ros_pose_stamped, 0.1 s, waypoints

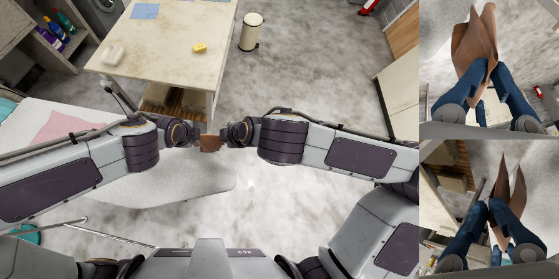R 394 -56 1037, 33 24 -91, -94 0 -34, 1. L 394 55 1043, 33 -23 -91, 94 0 34, 3. Base. Head 0 69. Camera 216 0 1464, 36 0 -93, 0 -100 0
right_pose: {position: {x: 0.3938, y: -0.0559, z: 1.0373}, orientation: {x: -0.706, y: 0.678, z: -0.039, w: 0.204}}
right_gripper: {position: 0.0015}
left_pose: {position: {x: 0.3938, y: 0.0548, z: 1.0431}, orientation: {x: 0.708, y: 0.676, z: 0.041, w: 0.202}}
left_gripper: {position: 0.0026}
base: {forward: 0.0000, left: 0.0000, turn_left: 0.000}
head: {pan: 0.002, tilt: 1.200}

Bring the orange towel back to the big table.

right_pose: {position: {x: 0.3938, y: -0.0559, z: 1.0453}, orientation: {x: -0.706, y: 0.678, z: -0.036, w: 0.202}}
right_gripper: {position: 0.0004}
left_pose: {position: {x: 0.3938, y: 0.0548, z: 1.0511}, orientation: {x: 0.707, y: 0.676, z: 0.041, w: 0.202}}
left_gripper: {position: 0.0000}
base: {forward: -0.0001, left: -0.0001, turn_left: 0.000}
head: {pan: 0.018, tilt: 1.200}
